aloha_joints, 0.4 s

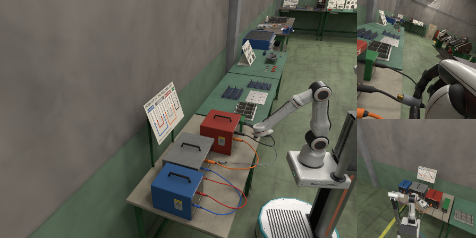R joints -2 5 133 -77 92 136, 394 -197 169, 10 -38 -92, -61 -75 24, 3, tips 26 48 154, 30 82 156, 9 64 89, -14 61 79, -31 60 72. Torso joints 559. Base. Camera 798 1454 1318, 10 -85 -52, -99 -10 -3
[-0.031, 0.081, 2.323, -1.345, 1.598, 2.366, 0.02, 0.026, 0.048, 0.154, 0.030, 0.082, 0.156, 0.009, 0.064, 0.089, -0.014, 0.061, 0.079, -0.031, 0.060, 0.072, 0.559, 0.000, 0.000, 0.000]

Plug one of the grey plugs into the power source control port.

[-0.004, 0.080, 2.385, -1.299, 1.283, 2.422, 0.00, 0.032, 0.068, 0.145, 0.029, 0.063, 0.144, 0.009, 0.064, 0.089, -0.014, 0.061, 0.079, -0.030, 0.059, 0.072, 0.559, 0.000, 0.000, 0.000]
